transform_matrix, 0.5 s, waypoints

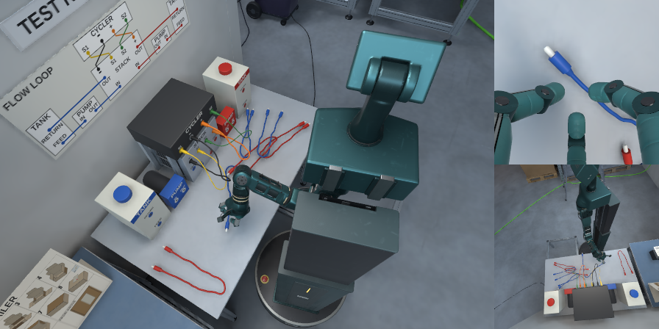R 33 351 898, -3 34 -94, 89 44 14, 28, tips 0 -23 153, 19 11 152, -19 11 152. Base. Camera -357 102 2055, 47 18 -86, 26 -96 -6
matrix: -0.461 0.887 -0.027 0.033 0.829 0.441 0.343 0.351 0.316 0.136 -0.939 0.898; gripper: 0.028; thumb: 0.000 -0.023 0.153; index: 0.019 0.011 0.152; middle: -0.019 0.011 0.152
base: 0.000 0.000 0.000

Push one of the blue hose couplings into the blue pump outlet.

matrix: -0.120 0.971 -0.207 0.016 0.993 0.118 -0.024 0.371 0.001 -0.208 -0.978 0.899; thumb: 0.000 -0.022 0.153; index: 0.019 0.012 0.153; middle: -0.020 0.011 0.152
